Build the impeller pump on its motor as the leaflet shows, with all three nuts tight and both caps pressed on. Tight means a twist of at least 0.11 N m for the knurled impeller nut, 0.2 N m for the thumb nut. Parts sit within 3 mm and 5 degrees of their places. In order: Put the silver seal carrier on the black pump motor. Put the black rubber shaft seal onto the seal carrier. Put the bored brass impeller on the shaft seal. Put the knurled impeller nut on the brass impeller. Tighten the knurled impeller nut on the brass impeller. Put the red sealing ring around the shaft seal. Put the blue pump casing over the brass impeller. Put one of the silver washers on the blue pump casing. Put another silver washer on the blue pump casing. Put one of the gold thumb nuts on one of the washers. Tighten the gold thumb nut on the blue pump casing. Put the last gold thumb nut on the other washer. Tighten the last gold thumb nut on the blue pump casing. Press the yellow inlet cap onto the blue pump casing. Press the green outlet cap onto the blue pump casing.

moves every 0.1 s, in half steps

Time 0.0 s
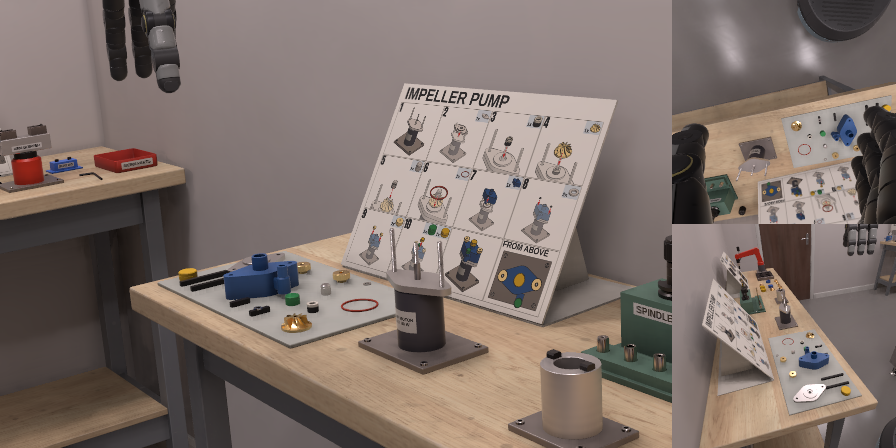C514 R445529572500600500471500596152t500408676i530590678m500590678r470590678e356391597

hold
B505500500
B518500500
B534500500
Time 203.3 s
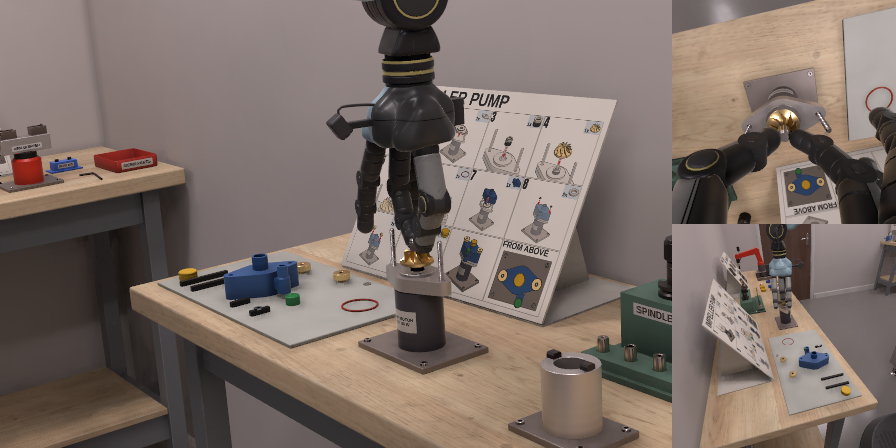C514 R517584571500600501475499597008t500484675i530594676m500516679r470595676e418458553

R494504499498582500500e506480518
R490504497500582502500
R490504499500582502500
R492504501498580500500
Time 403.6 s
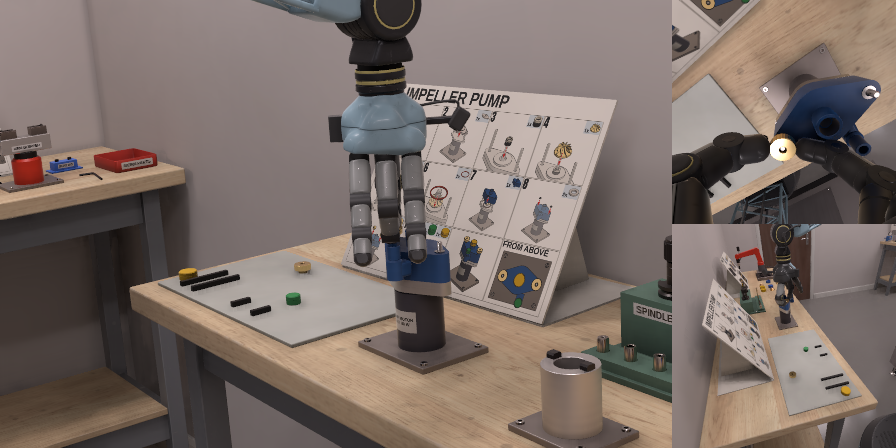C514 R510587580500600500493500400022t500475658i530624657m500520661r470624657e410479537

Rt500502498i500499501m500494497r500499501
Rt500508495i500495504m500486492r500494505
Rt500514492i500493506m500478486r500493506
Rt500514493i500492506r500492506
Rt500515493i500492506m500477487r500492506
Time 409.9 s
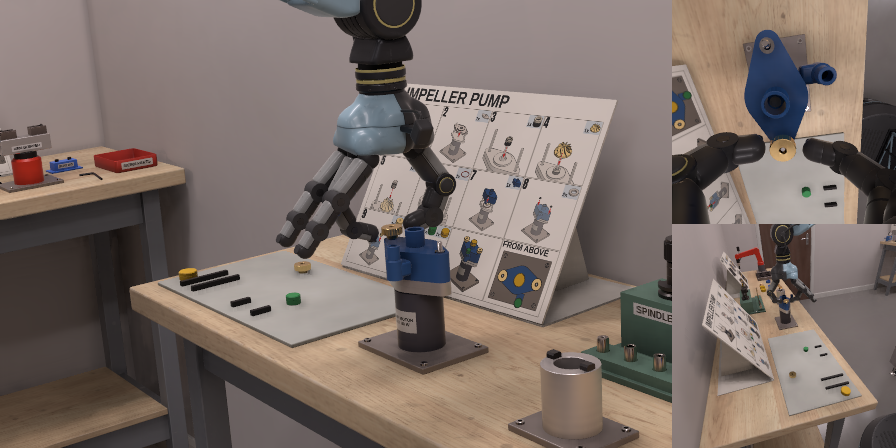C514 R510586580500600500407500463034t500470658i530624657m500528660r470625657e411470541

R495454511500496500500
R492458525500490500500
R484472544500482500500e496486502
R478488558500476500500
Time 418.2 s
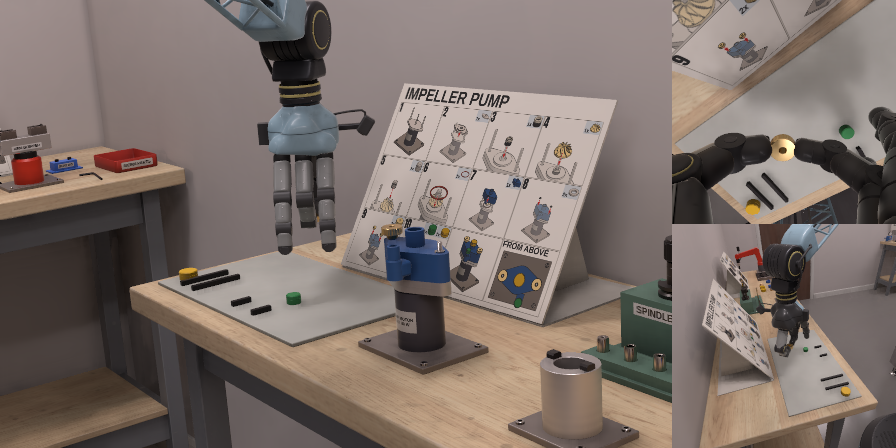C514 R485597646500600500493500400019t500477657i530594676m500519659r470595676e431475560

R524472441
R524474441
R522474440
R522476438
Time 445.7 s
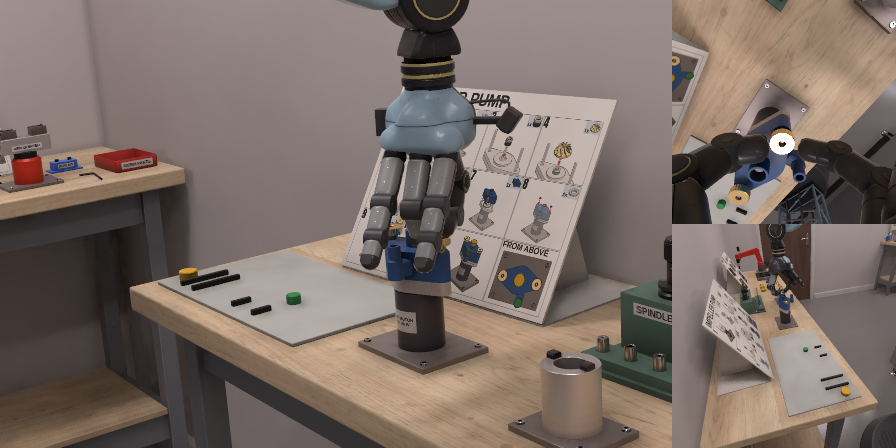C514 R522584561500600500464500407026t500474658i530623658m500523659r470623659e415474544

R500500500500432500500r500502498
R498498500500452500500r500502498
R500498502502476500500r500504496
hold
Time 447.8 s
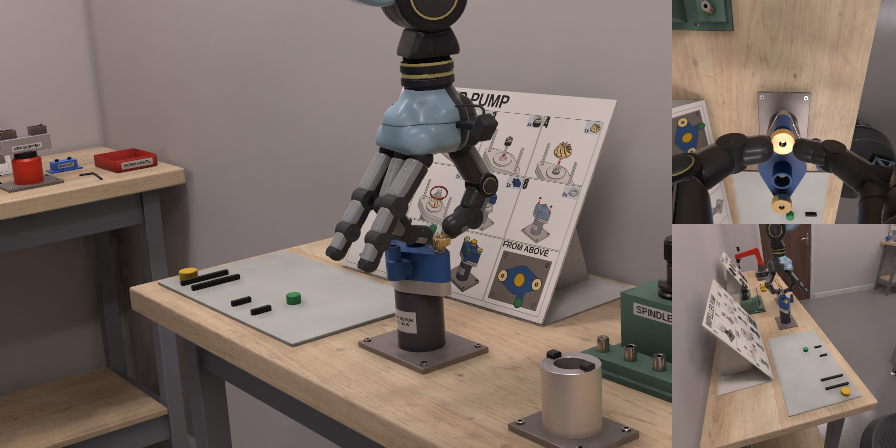C514 R522584561500600501410501456017t500478657i530615665m500518659r470618663e417468547

R502502500500586500500
R502502500500586502500i500499501
R500502500500586502500
R500502500500572500500
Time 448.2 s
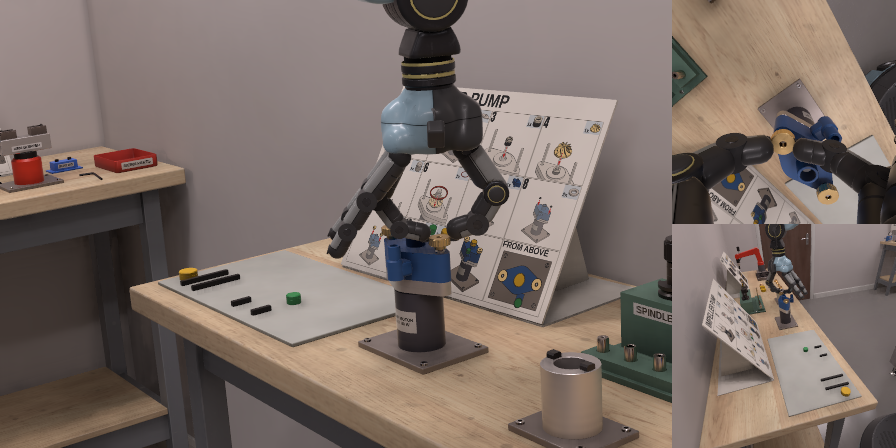C514 R522584561500600501401500517017t500478657i530614666m500518659r470618663e419464551

R500502500498552500500
R500502500500528500500
R500502498500510500500i500501499
hold
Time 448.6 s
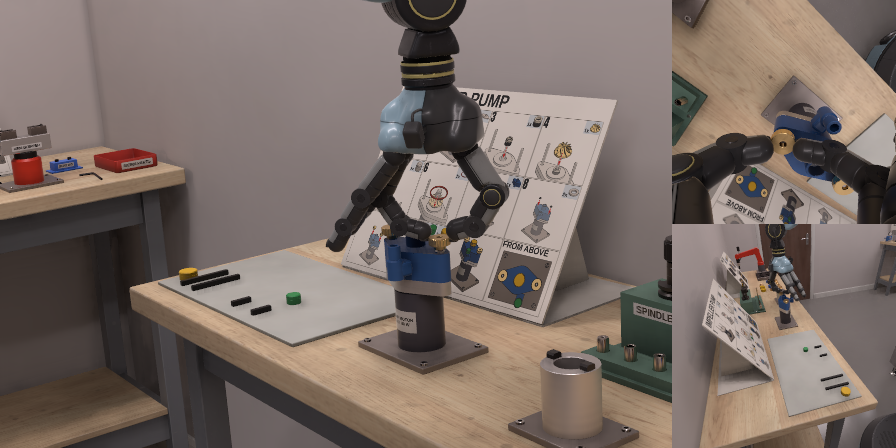C514 R522584561501600500406501535017t500478657i530614666m500518659r470618663e419462553

hold
Rt500501500i500499500m500498500
Rt500501500i500499501m500499500
Rt500499500m500501500
hold
Rt500498500m500502500
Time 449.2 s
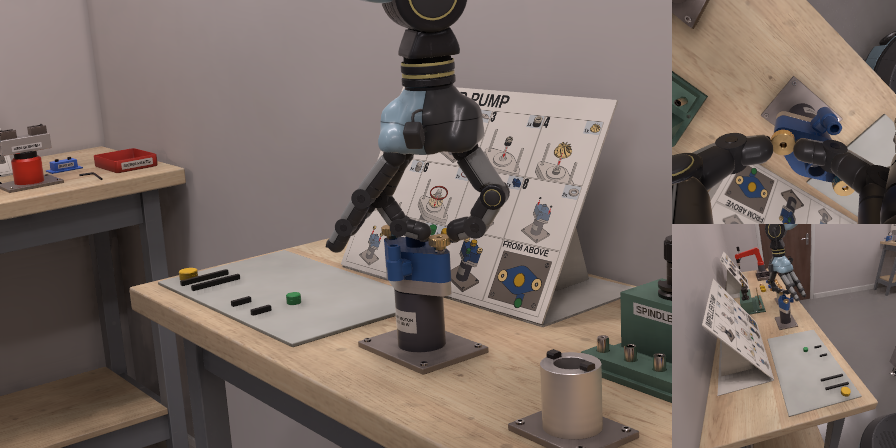C514 R522584561501600500406500535019t500477657i530614666m500519659r470618663e420462553

Rt500498500
Rt500497500m500503500
hold
Ri500505496m500502500r500503498
Ri500508494m500502501r500504496
R500498502500492500500t500499501i500508493r500505495
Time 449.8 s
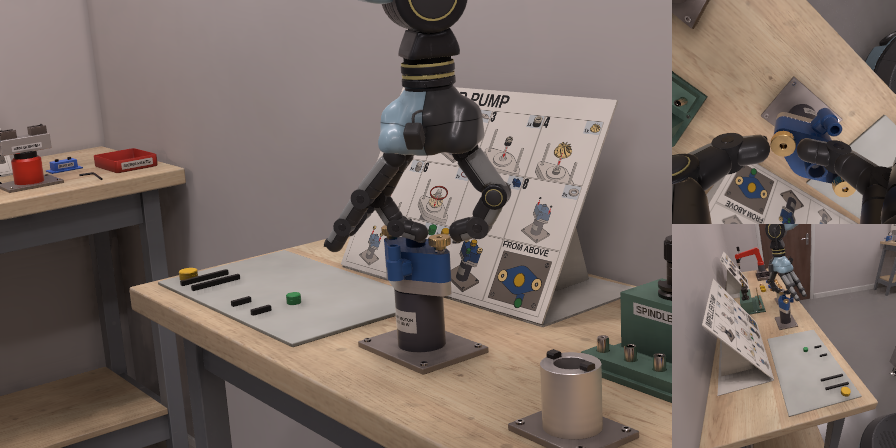C514 R522584561501600500406500534025t500474657i530618663m500523659r470619662e420462553

R498500502500468500500i500506495
R498500500500444500500i500504496r500508493
R498500498500426500500
R500500500500416500500r500505496e488532475
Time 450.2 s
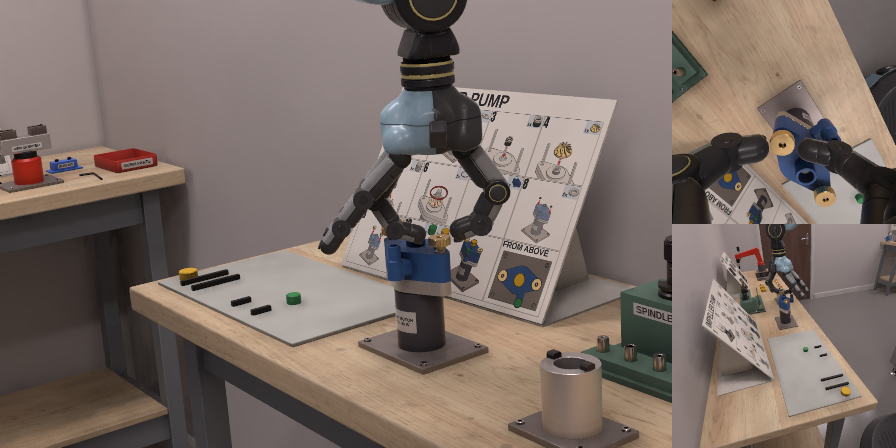C514 R522584561500600500400500499027t500473658i530623658m500523660r470623659e418464550

R500500500500414500500i500501499r500502498
R500500500500414500500
R502498500500412500500
R498500500500412500500
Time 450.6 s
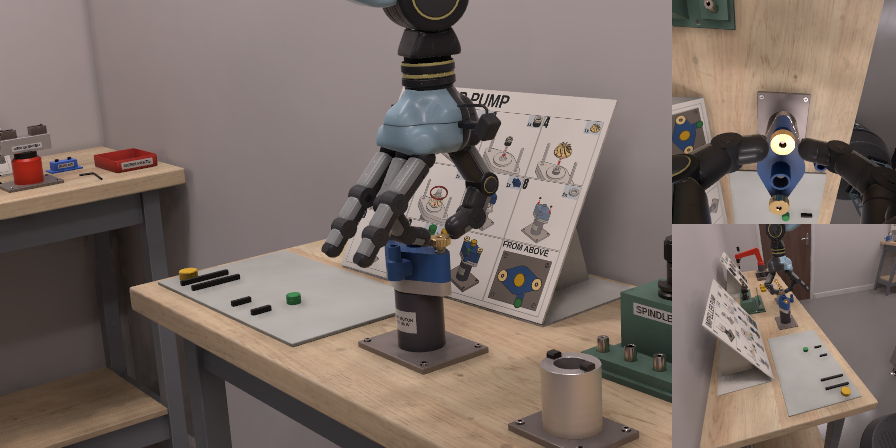C514 R522584561500600500421500439027t500473658i530624657m500523660r470625657e416470546

R498500500500414500500
R500500500500414500500
R500500500500418500500
R500500502500434500500
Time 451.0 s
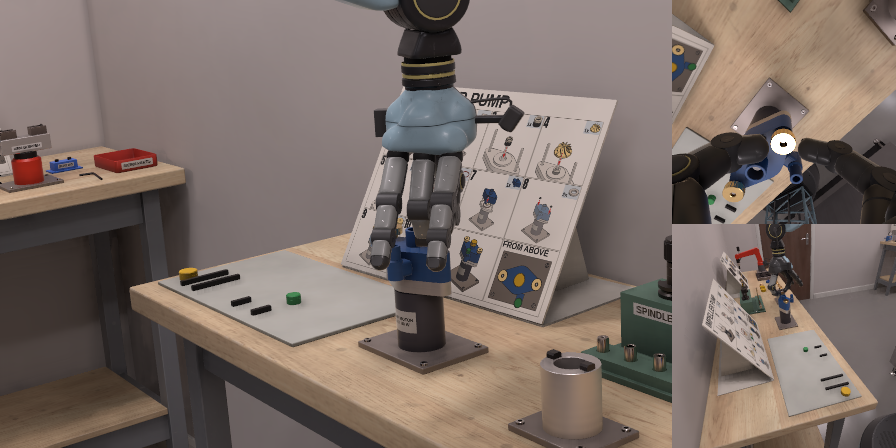C514 R522584561500600500472500404027t500473658i530624657m500523660r470625657e415475543

R500500500500456500500
R500500502500478500500
hold
hold
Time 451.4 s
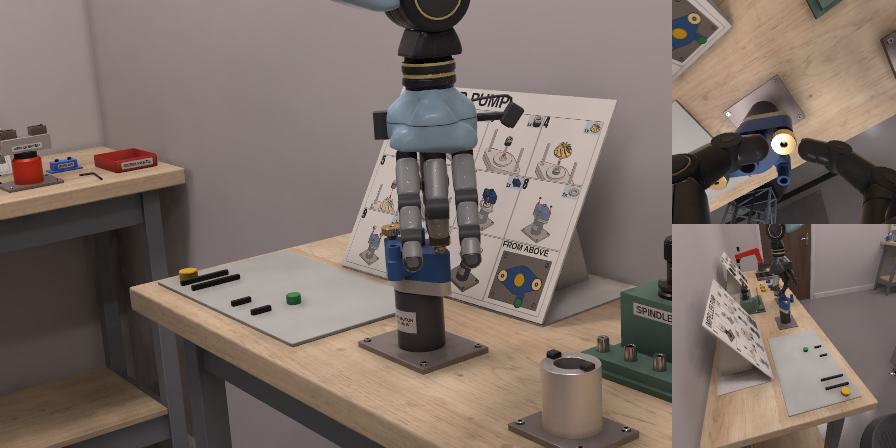C514 R522584561500600500493500400027t500473658i530624657m500524660r470625657e415476542

Rt500502500m500498500
Rt500505500m500495500
Rt500505500
Rt500504500m500495500
Rt500500499m500501500
Rt500501498i500498502m500495497r500498502
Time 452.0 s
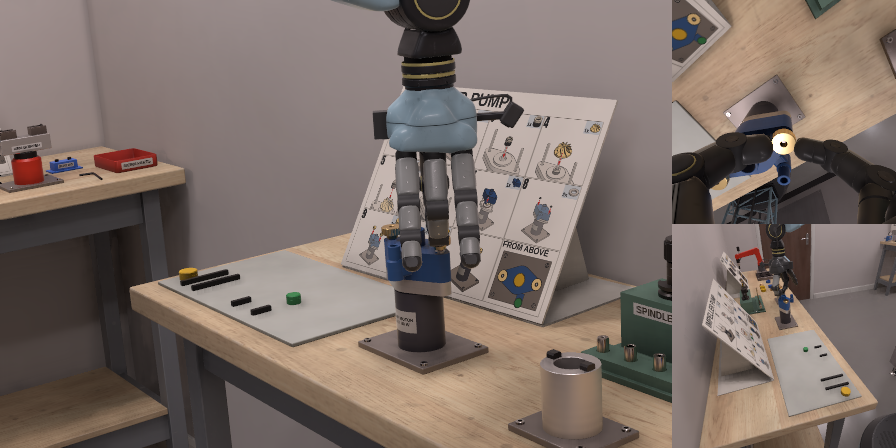C514 R522584561500600500492500400019t500477658i530624657m500520660r470625657e415476542

R500500500500504500500i500495504r500495505
R500500500500526500500t500502499i500494505m500495498r500494505
R500500500500552500500i500494505m500496499
R500500500500572500500i500495504e508472515
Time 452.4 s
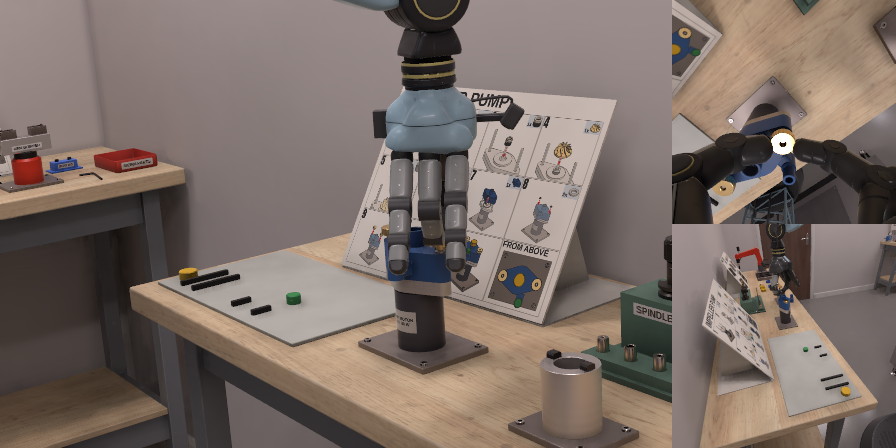C514 R522584561500600500474500403018t500477657i530619662m500519659r470616664e415475543

R500500500500582500500i500495504
R500502500500586500500
R500502500500586500500t500503499i500497502m500496499r500504497
R500502500500588500500
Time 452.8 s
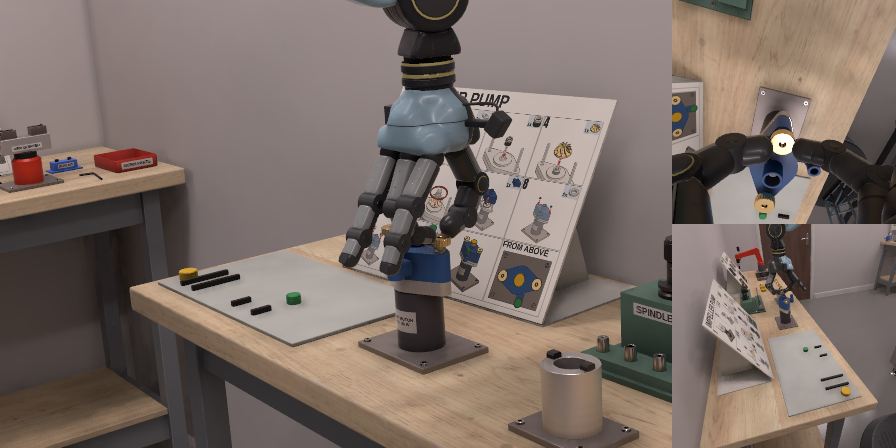C514 R522584561500600500423500436017t500477657i530614665m500518659r470615666e417469546

R500502500500588500500i500497502m500495499r500502498
R500502500500588500500i500499501m500496499r500501499
R500502500500586500500
R500502500500584500500i500501500r500498501
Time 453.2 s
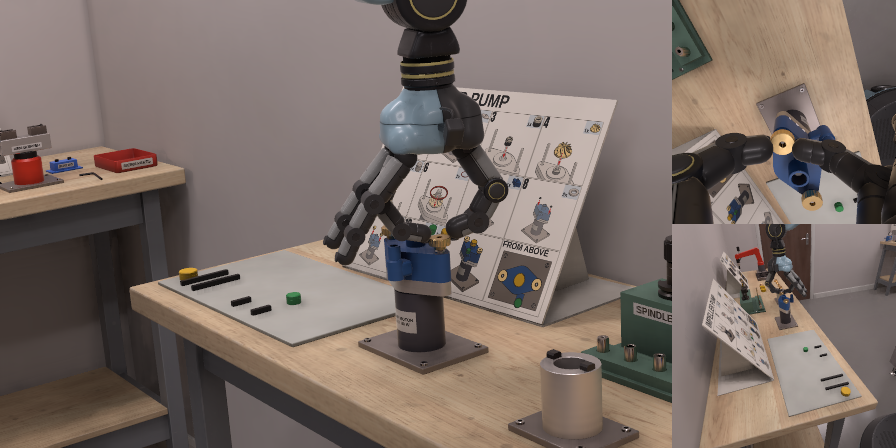C514 R522584561500600500400501496017t500478657i530612667m500518659r470617664e418464550

R500502500500570500500
R500502500500550500500
R500502500500526500500i500502498r500498501
hold
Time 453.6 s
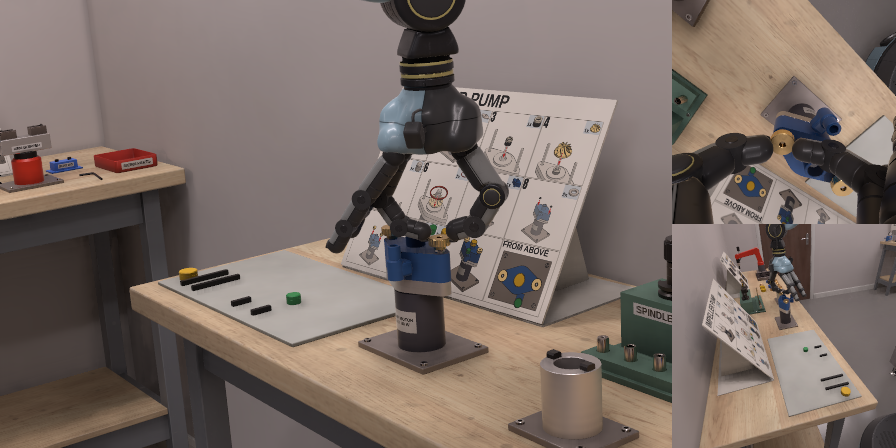C514 R522584561501600500406501534017t500478657i530613666m500518659r470614665e419461553

hold
Rt500502499i500499500m500497499
Rt500501500i500499501m500499500
Rt500499500m500501500
hold
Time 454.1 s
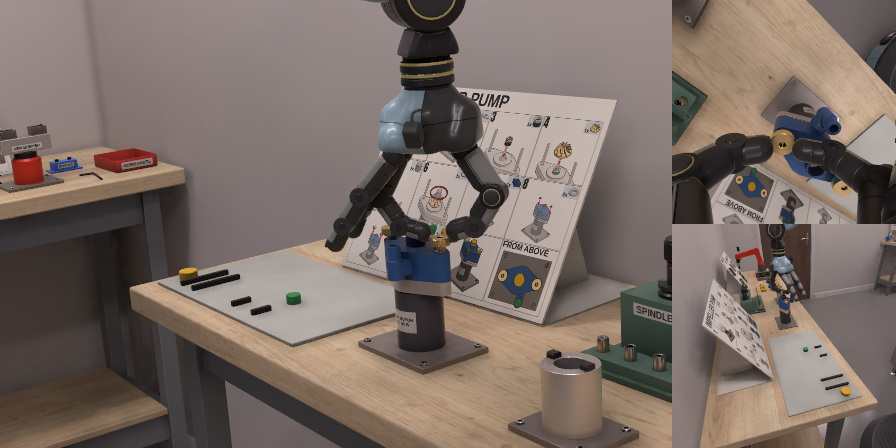C514 R522584561501600500406501535017t500477657i530614665m500518659r470613666e419461553

Rt500498500m500501500
Rm500502500
R500500500500500500500t500496500m500504500
hold
Rt500498500i500504497m500503500r500505497
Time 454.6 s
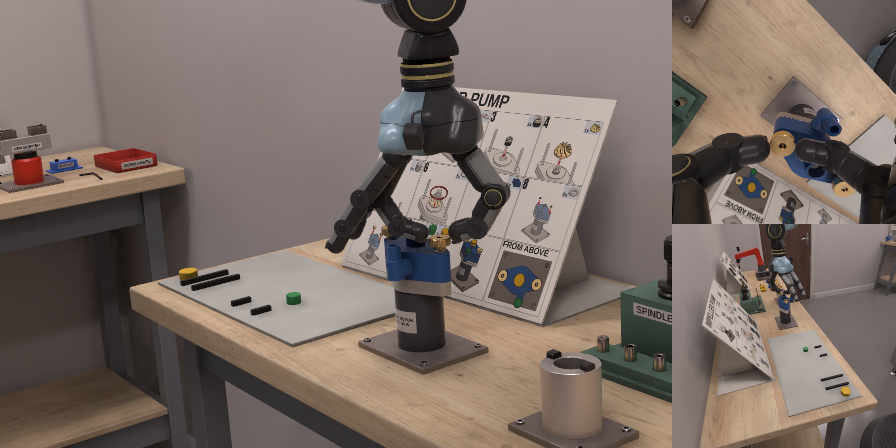C514 R522584561501600500406501535024t500474657i530614666m500522659r470613666e419462553

Ri500507494m500502501r500508494
R500500500500498500500i500508493r500508494
R500500500500478500500t500500501i500507495m500501501r500506495
R500500500500454500500r500504496
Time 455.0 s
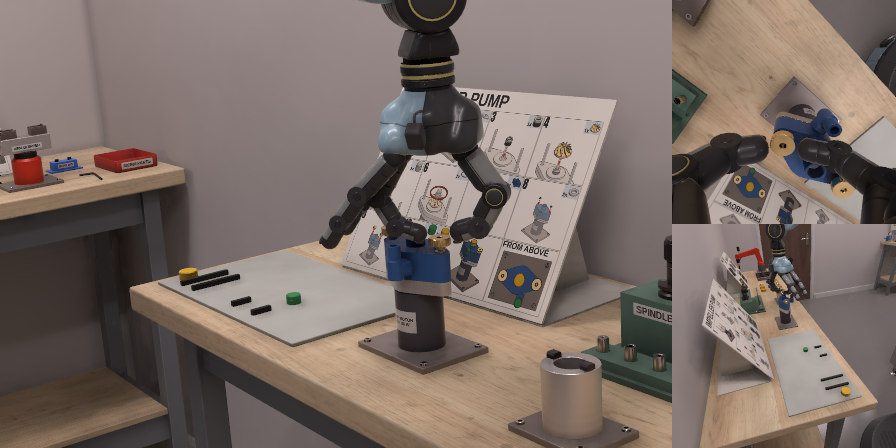C514 R522584561501600500404501529027t500473657i530622659m500523660r470621660e419462552

R500500500500432500500i500503498r500503498
R500500502500418500500
R498500500500414500500r500501499e490530475
R498500498500414500500
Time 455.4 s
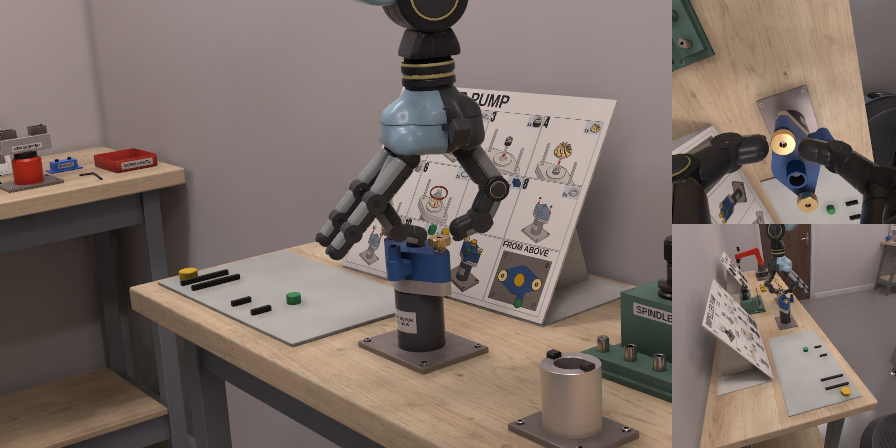C514 R522584561500600500404500473027t500473658i530625657m500524660r470624657e417467548

R500500498500414500500
R502500500500412500500
R500500502500412500500
R500500500500414500500
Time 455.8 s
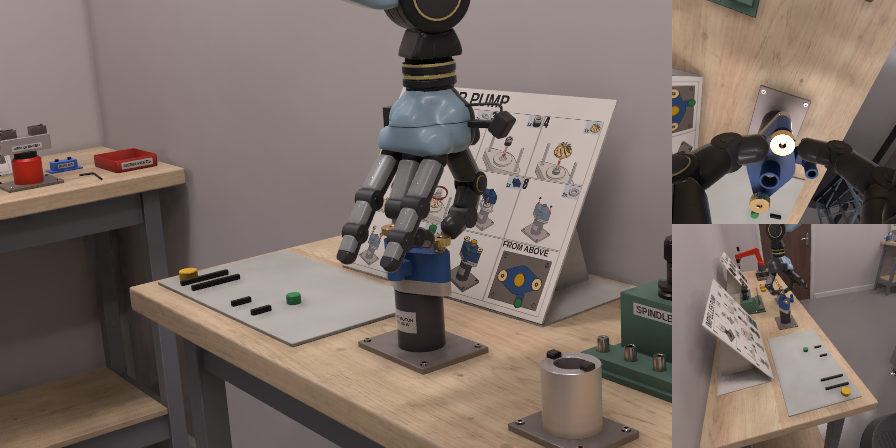C514 R522584561500600500439500421027t500473658i530625657m500524660r470624657e416472545

R498500500500414500500
R500500500500426500500
R500500500500446500500
R500500500500470500500
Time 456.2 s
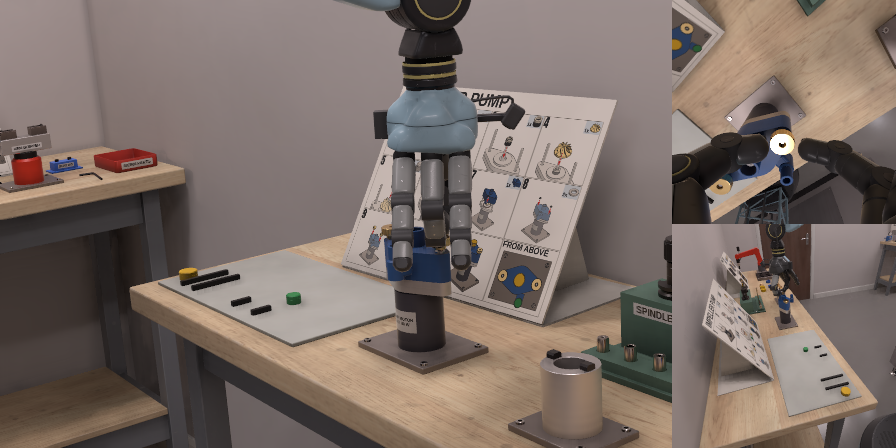C514 R522584561500600500488500401027t500473658i530625657m500524660r470624657e415476543

hold
hold
Rt500501500m500499500
Rt500505500m500496500
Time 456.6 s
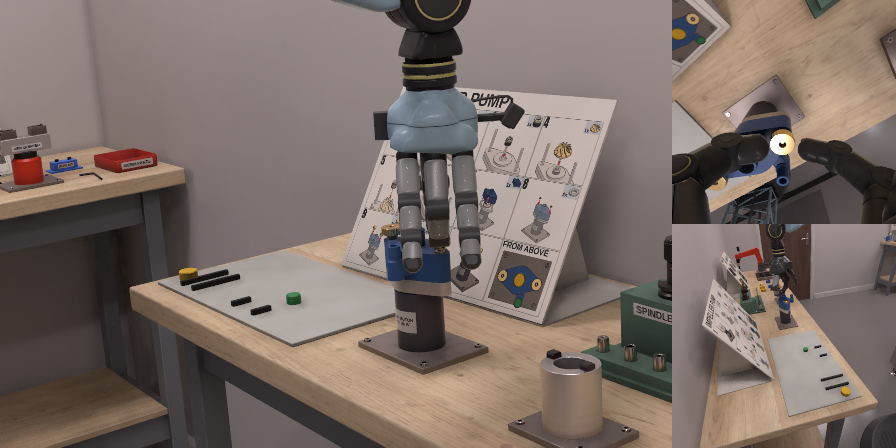C514 R522584561500600500493500400026t500474658i530625657m500523660r470624657e415476542

Rt500505500m500495500
Rt500505500m500495500
Rt500499500m500499500
Rt500501498i500498501m500496498r500497503
Ri500496503r500496504
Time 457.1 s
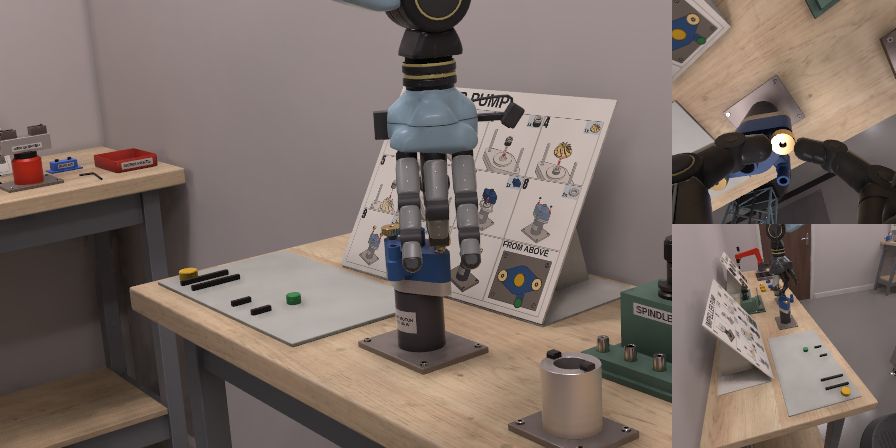C514 R522584561500600500492500400020t500476658i530624658m500519660r470624657e415476543

R500500502500516500500t500503498i500496504m500495498r500494505
R500500502500542500500i500494505r500493506
R500500502500564500500i500493505e505476514
R498500500500578500500t500503500i500496503r500495503
